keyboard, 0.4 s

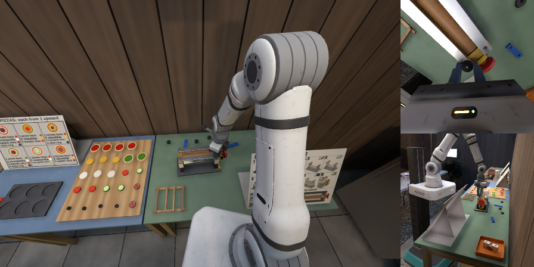R 88 661 428, 0 100 0, 51 0 86, 27. Base. Camera 810, 0 76 65, 100 0 0

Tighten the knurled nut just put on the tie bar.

> e2 z15
